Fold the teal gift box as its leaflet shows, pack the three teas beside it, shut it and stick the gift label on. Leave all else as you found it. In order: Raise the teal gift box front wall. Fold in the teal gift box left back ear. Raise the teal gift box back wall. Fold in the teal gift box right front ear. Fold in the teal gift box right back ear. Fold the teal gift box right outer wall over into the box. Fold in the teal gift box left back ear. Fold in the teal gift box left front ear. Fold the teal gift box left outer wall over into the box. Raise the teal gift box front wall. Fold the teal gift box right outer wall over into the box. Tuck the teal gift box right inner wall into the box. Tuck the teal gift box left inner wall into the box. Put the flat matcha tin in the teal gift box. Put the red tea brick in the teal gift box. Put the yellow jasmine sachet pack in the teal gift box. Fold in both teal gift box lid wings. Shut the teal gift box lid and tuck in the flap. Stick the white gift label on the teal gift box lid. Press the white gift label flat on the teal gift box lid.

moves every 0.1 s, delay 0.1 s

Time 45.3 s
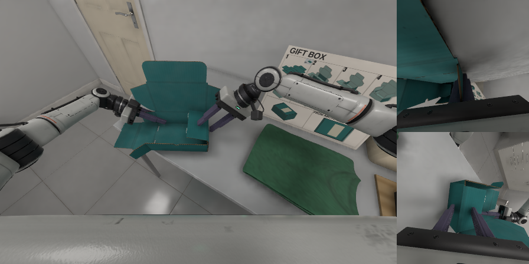C554 R507603331445583501417445503052e609552286 L464620351587550498503500600003e398562283 E500554

R499511501499500460500e431468538
R501513501499500462494e429474528
R503515500500500476500
R505515500
R506510501500501498504
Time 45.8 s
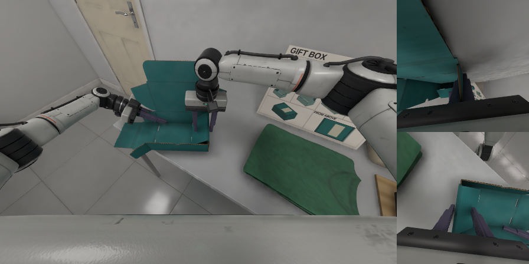C554 R507609331499600500400499503052e578537303 L464619351587550498503500600003e398562283 E500554

hold
hold
hold
hold
hold
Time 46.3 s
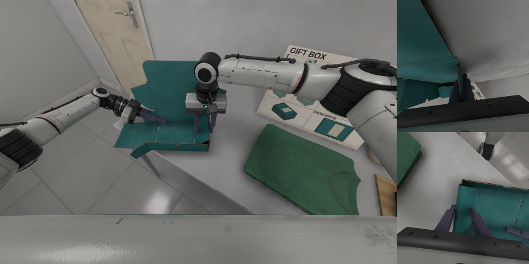C554 R508610331499600500400499503046e577538303 L464619351587550498502500600003e398562282 E500554

hold
R502507500500500500492
R504513501502500499481
R506514506512500499500
R507511512522500499473
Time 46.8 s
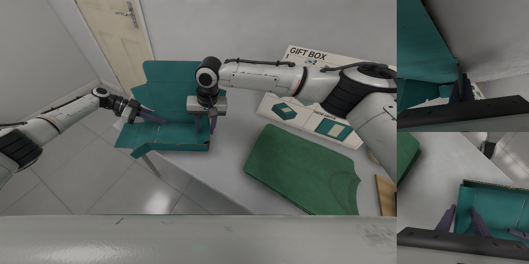C554 R508613332500600504400499503045e578539303 L464619351587550498502500600003e398562282 E500554

R509508517528500498500
R506506521532501498490
R506504523534501498500
R505502523535501497500e492510501
R504502522536502497500e485516502
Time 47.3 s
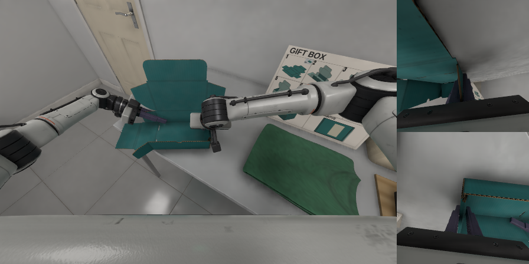C554 R511615339499583555400498501018e585540301 L464619352587549501499500600003e397563282 E500554

R504501520534503498495e480521502
R503502514522503498500
R504504509510504497482
R503505507
R501505507
